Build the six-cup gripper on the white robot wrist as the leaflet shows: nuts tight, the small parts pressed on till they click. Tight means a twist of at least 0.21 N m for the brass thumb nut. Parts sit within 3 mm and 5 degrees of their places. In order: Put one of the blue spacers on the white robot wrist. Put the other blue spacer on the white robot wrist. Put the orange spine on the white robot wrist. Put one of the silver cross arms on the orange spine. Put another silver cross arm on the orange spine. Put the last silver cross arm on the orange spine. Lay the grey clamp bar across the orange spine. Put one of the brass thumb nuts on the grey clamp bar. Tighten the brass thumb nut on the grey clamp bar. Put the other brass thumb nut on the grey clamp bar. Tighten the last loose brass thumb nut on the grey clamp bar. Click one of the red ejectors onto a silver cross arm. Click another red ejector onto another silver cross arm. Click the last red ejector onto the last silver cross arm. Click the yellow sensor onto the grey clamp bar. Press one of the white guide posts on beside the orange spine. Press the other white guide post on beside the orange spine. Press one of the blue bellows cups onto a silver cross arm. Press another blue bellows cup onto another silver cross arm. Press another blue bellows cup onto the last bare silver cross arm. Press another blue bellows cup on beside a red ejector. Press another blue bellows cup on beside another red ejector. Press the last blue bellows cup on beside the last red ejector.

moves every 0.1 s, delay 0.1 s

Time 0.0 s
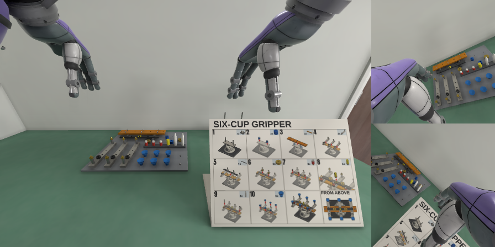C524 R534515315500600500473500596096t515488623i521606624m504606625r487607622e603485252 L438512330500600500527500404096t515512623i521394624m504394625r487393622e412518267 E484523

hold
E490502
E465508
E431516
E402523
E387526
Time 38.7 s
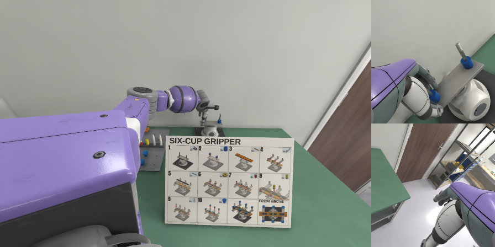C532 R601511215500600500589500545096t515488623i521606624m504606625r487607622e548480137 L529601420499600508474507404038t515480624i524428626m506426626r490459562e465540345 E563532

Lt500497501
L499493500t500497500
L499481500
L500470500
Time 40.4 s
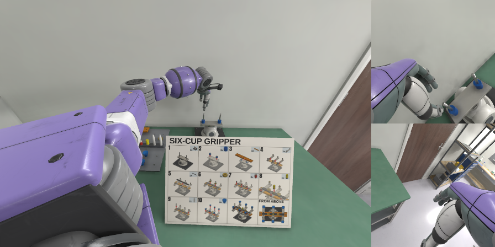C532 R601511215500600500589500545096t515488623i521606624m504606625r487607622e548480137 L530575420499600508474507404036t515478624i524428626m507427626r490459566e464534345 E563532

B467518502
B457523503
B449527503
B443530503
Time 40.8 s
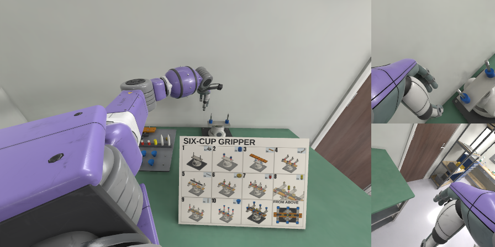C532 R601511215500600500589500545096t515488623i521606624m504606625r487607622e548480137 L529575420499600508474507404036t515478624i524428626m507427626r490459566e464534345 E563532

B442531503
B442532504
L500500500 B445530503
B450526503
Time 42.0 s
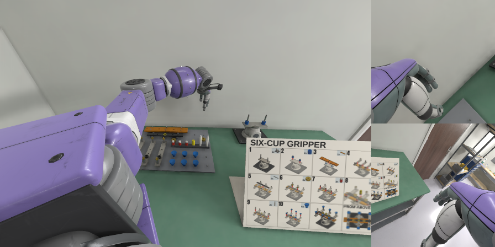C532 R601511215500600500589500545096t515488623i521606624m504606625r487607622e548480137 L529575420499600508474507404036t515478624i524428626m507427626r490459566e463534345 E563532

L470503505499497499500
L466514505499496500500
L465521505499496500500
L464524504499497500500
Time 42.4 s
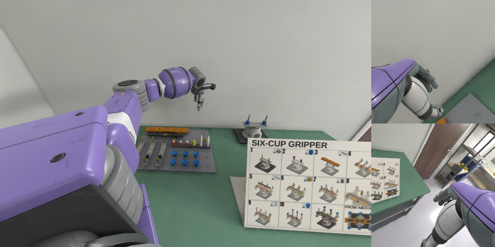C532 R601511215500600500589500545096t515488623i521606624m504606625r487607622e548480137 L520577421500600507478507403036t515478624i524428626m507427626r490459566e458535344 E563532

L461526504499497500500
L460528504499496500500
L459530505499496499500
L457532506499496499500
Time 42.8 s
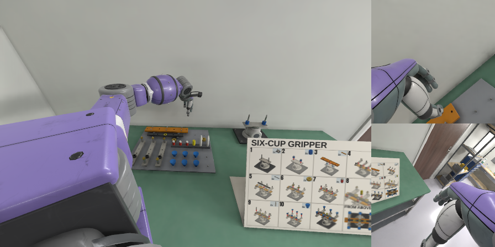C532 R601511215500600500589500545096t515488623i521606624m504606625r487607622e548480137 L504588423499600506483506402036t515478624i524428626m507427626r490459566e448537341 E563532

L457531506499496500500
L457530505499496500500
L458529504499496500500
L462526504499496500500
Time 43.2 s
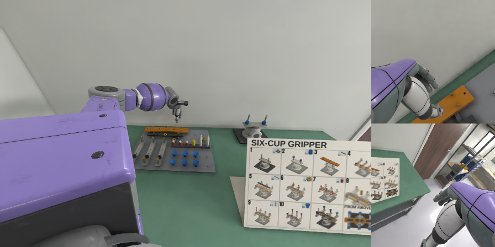C532 R601511215500600500589500545096t515488623i521606624m504606625r487607622e548480137 L486601425500600504488504401036t515478624i524428626m507427626r490459566e441538339 E563532

L469522504499496500500
L476517504
L482514503500498500500
L487510501
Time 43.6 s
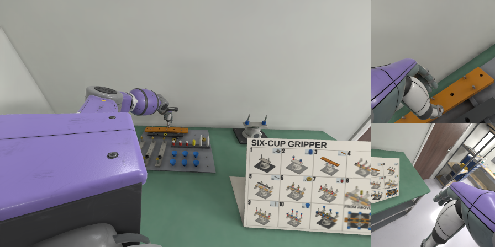C532 R601511215500600500589500545096t515488623i521606624m504606625r487607622e548480137 L473610427500600503493503400036t515478624i524428626m507427626r490459566e439538338 E563532

L492506500
hold
hold
hold
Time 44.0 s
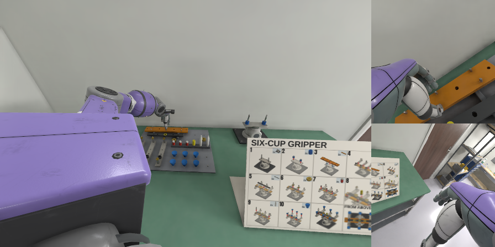C532 R601511215500600500589500545096t515488623i521606624m504606625r487607622e548480137 L469613427500600503494503400036t515478624i524428626m507427626r490459566e439538337 E563532

hold
hold
L501500500
hold
L501500500
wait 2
Lt500501501i500498501
Lt500508502i500490502m499495501r500501505
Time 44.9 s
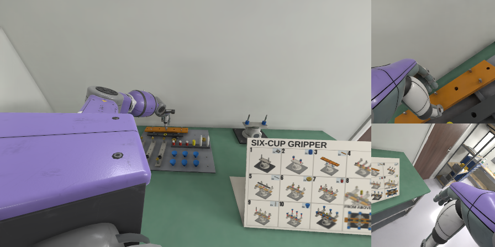C532 R601511215500600500589500545096t515488623i521606624m504606625r487607622e548480137 L469613427500600503494503400036t515478624i524428626m507427626r490459566e439538338 E563532

Lt500520501i499482501m499484501r499498527
Lt500527499i498473499m498474501r498472551
Lt500525497i497477497m498477500r497443548
Lm498482498r499443526
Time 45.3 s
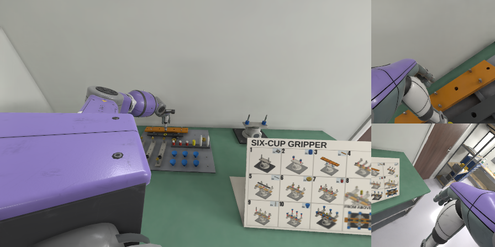C532 R601511215500600500589500545096t515488623i521606624m504606625r487607622e548480137 L469613427500600503494503400083t515502625i523402627m505406627r488446610e439538338 E563532

Lm499491498r500468505
Lr500484498
Lr500491498
L500501501t500490501i500505501m500506500r500502498
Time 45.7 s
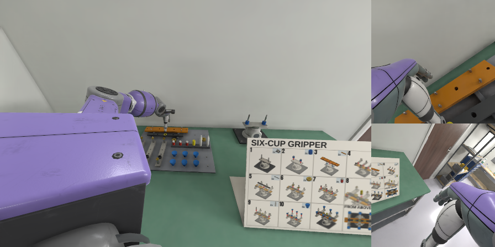C532 R601511215500600500589500545096t515488623i521606624m504606625r487607622e548480137 L469613427500600503494503400096t515512623i521395624m504394625r488397623e439538338 E563532

L500502504t500485501i500511501m500511500r500510499
L500505505499499500500t500485501i500513501m500512500r500511500
L499507505t500488500i500511500m500512500r500512500
L499509504t500494500i500510500m500512500r500511500
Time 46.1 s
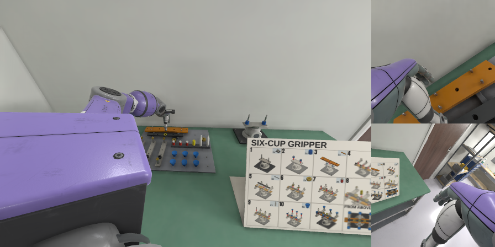C532 R601511215500600500589500545096t515488623i521606624m504606625r487607622e548480137 L469614428500600502495502400075t515496624i521408626m504406625r488406622e440539338 E563532

L499510503i500499500m500501500r500505500
L501510502t500489500i500503500m500501500r500503500
L500509502t500498500i500503500m500503500
L500509501t500494500i500504500m500504500
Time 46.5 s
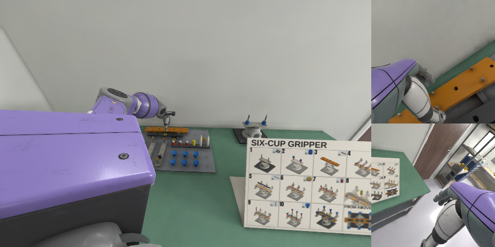C532 R601511215500600500589500545096t515488623i521606624m504606625r487607622e548480137 L469618430500600502495502400060t515487625i521413626m504412625r488415621e444540340 E563532

L499509500t500504500i501500500m500502500
L500507500i500501500m500501500
L500506500
L500505501
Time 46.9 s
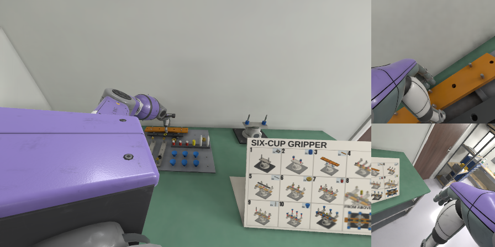C532 R601511215500600500589500545096t515488623i521606624m504606625r487607622e548480137 L469622430500600502495502400059t515490625i521416626m504415625r488416621e446541341 E563532

L500504501
L500503500
hold
hold
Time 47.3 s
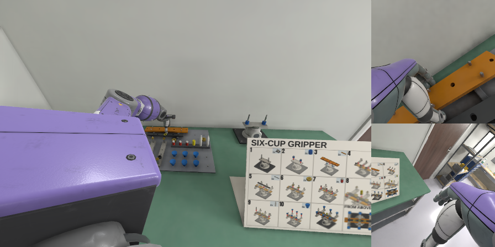C532 R601511215500600500589500545096t515488623i521606624m504606625r487607622e548480137 L469623430500600502495502400059t515490625i521416626m504416625r488416621e447542341 E563532

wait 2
L499501500t500498500i500502500m500503500r500503500
Lt500495500i500504500m500505500r500505500
L499501500m500505500r500505500
Lt500496500i500504500m500505500r500505500
Lt500496500i500505500m500505500r500505500
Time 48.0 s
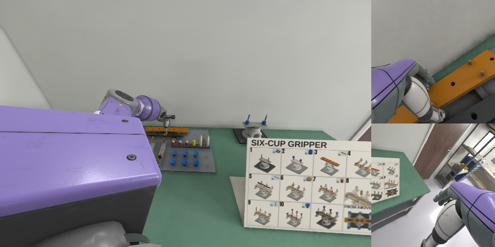C532 R601511215500600500589500545096t515488623i521606624m504606625r487607622e548480137 L469623430500600502495502400052t515486625i521419626m504420625r488420621e447542341 E563532

Lt500496500i500505500m500505500r500505500
Lt500501500i500506500m500500499r500499500
Lt500487498i500507499m500503499r500501500
Lt502473494i500513497m500507498r500503499
Lt503463489i500519495m500511498r500505499
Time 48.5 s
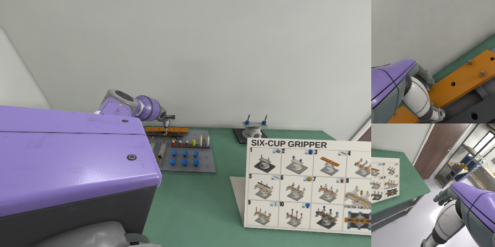C532 R601511215500600500589500545096t515488623i521606624m504606625r487607622e548480137 L469624430500600502495502400046t515485624i521424626m504423625r488423622e447542341 E563532

Lr500505499
L500499500500500499500t503464489i500521495m501512497
L500494500
L500489500
L500483500
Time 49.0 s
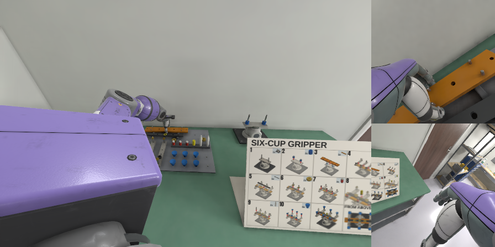C532 R601511215500600500589500545096t515488623i521606624m504606625r487607622e548480137 L469623430500600502495502400044t516483624i521424626m504424625r488424621e446542341 E563532

L500479500
L500479500
L501483501
L500490501
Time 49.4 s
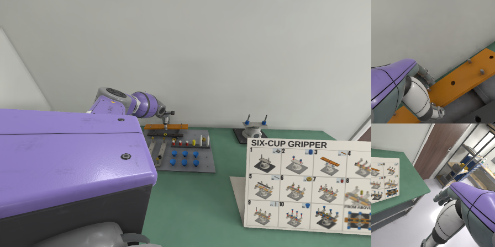C532 R601511215500600500589500545096t515488623i521606624m504606625r487607622e548480137 L469616430500600502495502400044t516483624i521424626m505424625r488424621e443540339 E563532

L500496500
hold
hold
L511495495500501500500
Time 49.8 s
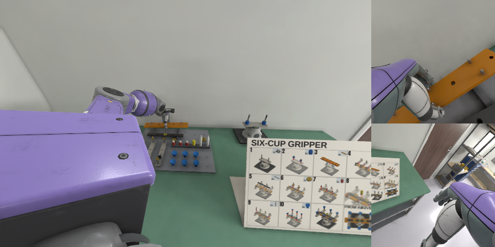C532 R601511215500600500589500545096t515488623i521606624m504606625r487607622e548480137 L469614430500600502495502400044t516483624i521424626m505424625r488424621e442539339 E563532

L523491490500503500500
L536487487500505500500
L542486486500505501500
L548484485500506501500
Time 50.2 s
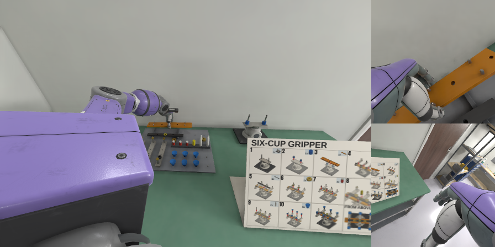C532 R601511215500600500589500545096t515488623i521606624m504606625r487607622e548480137 L477611427500600502492502400044t516483624i521424626m505424625r488424621e441538339 E563532

L550484484500506500500
L551484483500506500500
L554484482500506500500
L553484483500506500500t501464489i499521495
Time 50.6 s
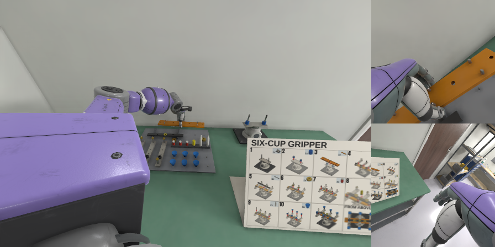C532 R601511215500600500589500545096t515488623i521606624m504606625r487607622e548480137 L497605420500600502483502401044t516483624i522424626m505424625r488424621e445538340 E563532

L552484484500507500500
L552484483500507500500
L552484482500506500500
L553483482500506500500
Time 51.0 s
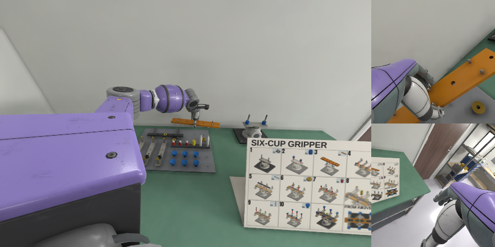C532 R601511215500600500589500545096t515488623i521606624m504606625r487607622e548480137 L519599413500600503474502403044t516483624i521424626m505424625r488424621e453539343 E563532

L554482483500507500500e532497506
L551483484500506500500e534495505
L551483484500506500500e537496504
L552483483500506501500e537497501
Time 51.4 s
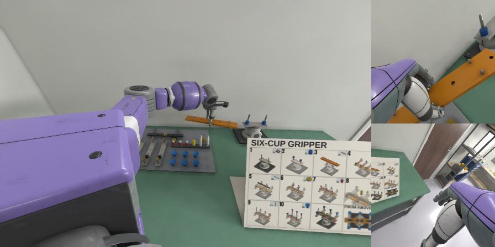C532 R601511215500600500589500545096t515488623i521606624m504606625r487607622e548480137 L541593406500600503466502406044t516483624i521424626m505424625r488424621e466539345 E563532

L552482482500507501500e540496500
L553481482500507500500e541495497
L553483482500506500500e544495494
L552484482500506500500e546494492
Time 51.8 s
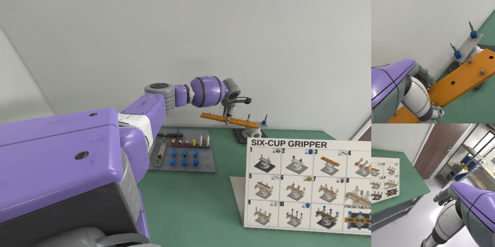C532 R601511215500600500589500545096t515488623i521606624m504606625r487607622e548480137 L563586399499600502457502410044t516483624i521424626m505424625r488424621e483537345 E563532

L552485482501506500500e547494489
L549485483501506500500e546494486
L545485484500505500500e543494482
L538487486500504500500e539494482
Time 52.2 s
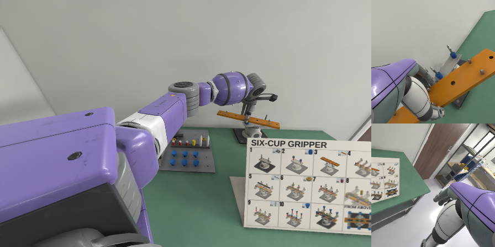C532 R601511215500600500589500545096t515488623i521606624m504606625r487607622e548480137 L584580392499600502449502414044t516483624i521424626m505424625r488424621e502535341 E563532

L532488489501504499500
L523491492501503499500
L517493494500502500500
L509496497
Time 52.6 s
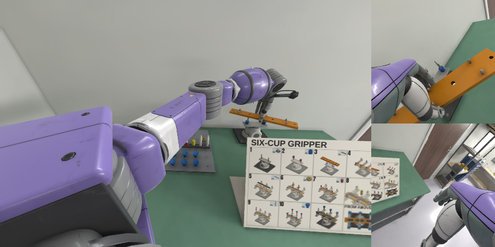C532 R601511215500600500589500545096t515488623i521606624m504606625r487607622e548480137 L598575387499600502445502417044t516483624i521424626m505424625r488424621e516533334 E563532

hold
L499499500501500500500t500464489r501505499
hold
hold
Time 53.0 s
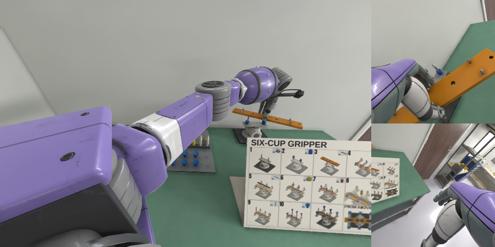C532 R601511215500600500589500545096t515488623i521606624m504606625r487607622e548480137 L600575386499600502444501417044t516483624i521424626m505424625r488424621e519532332 E563532

hold
hold
B501499501
B503496503
B507492507
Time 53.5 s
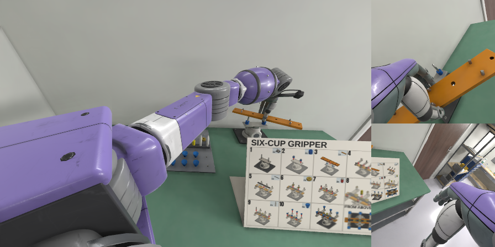C532 R601511215500600500589500545096t515488623i521606624m504606625r487607622e548480137 L600575386499600503444502417044t515483624i521424626m505424625r488424621e519532332 E563532

B512489510
B516485514
B519481517
B523477521
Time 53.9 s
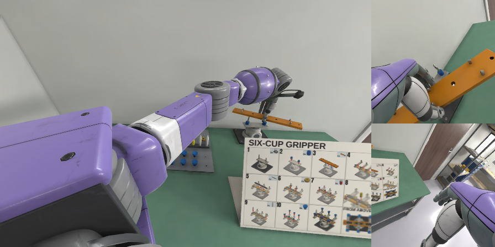C532 R601511215500600500589500545096t515488623i521606624m504606625r487607622e548480137 L600575386499600503444502417044t515483624i521424626m505424625r488424621e519532332 E563532

B526475523
B530472527
B532470529
B535467531
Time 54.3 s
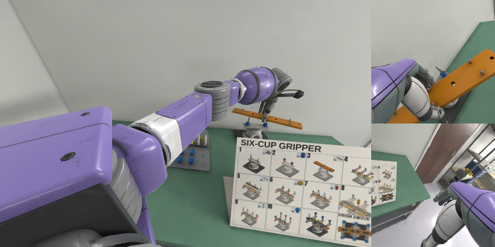C532 R601511215500600500589500545096t515488623i521606624m504606625r487607622e548480137 L600575386499600503444502417044t515483624i521424626m505424625r488424621e519532332 E563532

B537465533
B538463534
B540462536
B541461537
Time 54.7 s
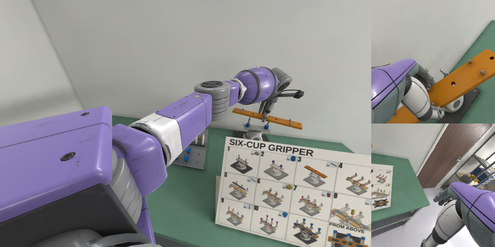C532 R601511215500600500589500545096t515488623i521606624m504606625r487607622e548480137 L600575386499600503444502417044t515483624i521424626m505424625r488424621e519532332 E563532

B541462536
Lt502464489i499521495 B541462536
B541461537
B540462536
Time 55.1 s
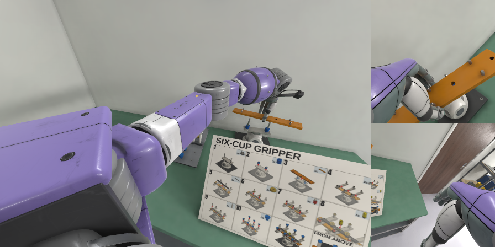C532 R601511215500600500589500545096t515488623i521606624m504606625r487607622e548480137 L600575386499600503444502417044t515483624i521424625m505424625r488424621e519532332 E563532

B539464534
B537465533
B536466532
B533469529
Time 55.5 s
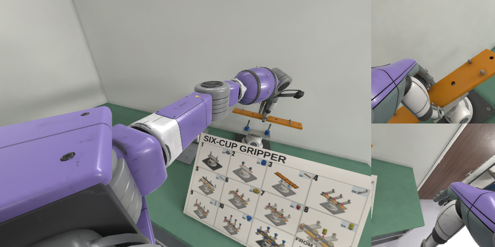C532 R601511215500600500589500545096t515488623i521606624m504606625r487607622e548480137 L600575386499600503444502417044t515483624i521424625m505424625r488424621e519532332 E563532

B530471527
B527474525
B524477522
B520480518
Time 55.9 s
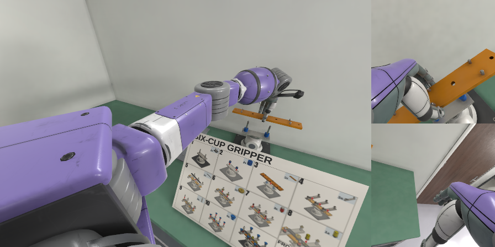C532 R601511215500600500589500545096t515488623i521606624m504606625r487607622e548480137 L600575386499600503444502417044t515483624i521424625m504424625r488424621e519532332 E563532

B516484515
B513487512
B509491508
B505495505
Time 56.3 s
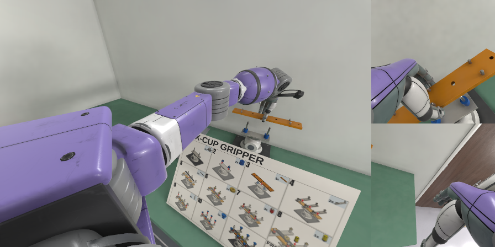C532 R601511215500600500589500545096t515488623i521606624m504606625r487607622e548480137 L600575386499600503444502417044t515483624i521424625m504424625r488424621e519532332 E563532

hold
hold
hold
hold
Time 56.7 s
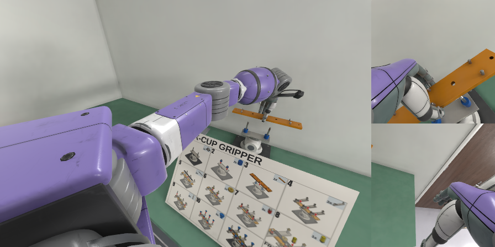C532 R601511215500600500589500545096t515488623i521606624m504606625r487607622e548480137 L600575386499600503444502417044t515483624i521424625m504424625r488424621e519532332 E563532

hold
L497503501
L494508503
L494512503
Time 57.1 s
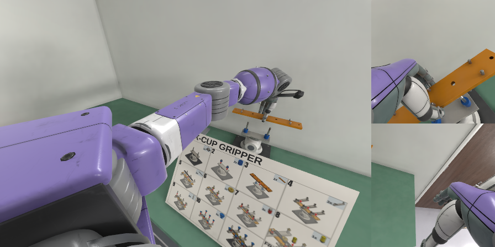C532 R601511215500600500589500545096t515488623i521606624m504606625r487607622e548480137 L599576387499600503444502417044t515483624i521424625m504424625r488424621e517533333 E563532

L498512501499500499500
L499510500
L500507500
L500503500
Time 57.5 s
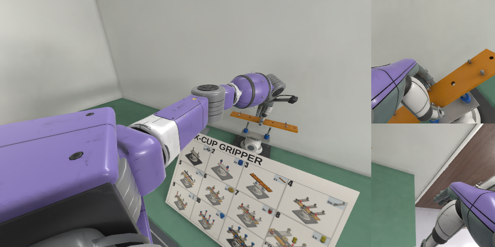C532 R601511215500600500589500545096t515488623i521606624m504606625r487607622e548480137 L598581387500600502444501417044t515483624i521424625m504424625r488424621e516535333 E563532

L500501499
hold
hold
hold
hold
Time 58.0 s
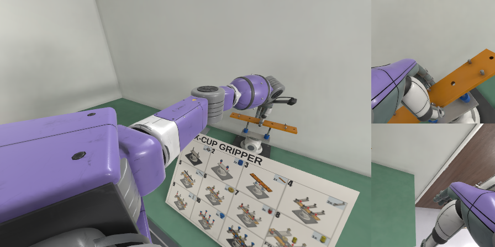C532 R601511215500600500589500545096t515488623i521606624m504606625r487607622e548480137 L598582387500600502444501417044t515483624i521424625m504424625r488424621e516536334 E563532

hold
L499498500
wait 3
L500501499
L500504499t503464489
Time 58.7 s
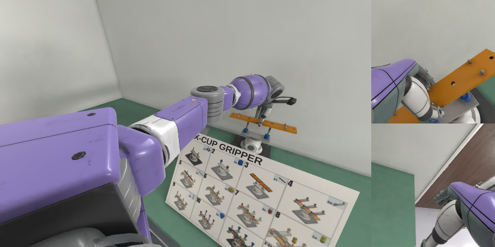C532 R601511215500600500589500545096t515488623i521606624m504606625r487607622e548480137 L598582387500600502444501417044t515483624i521424625m504424625r488424621e516536334 E563532

L500506499
L500506499
L500505499
L500504499
